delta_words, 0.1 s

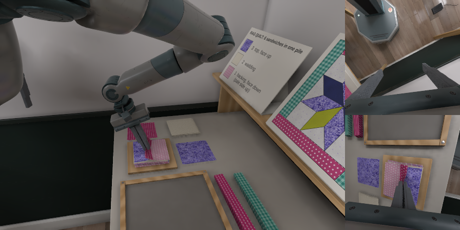R -97 549 691, 34 94 5, -93 34 -13, 2. L -604 405 767, 0 100 0, -99 0 15, 128. Base. Camera 598, 1 51 86, 100 -1 0

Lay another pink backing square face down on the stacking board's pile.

R left 4 tipaway 0 open 1 L right 0 tipaway 0 B500500500
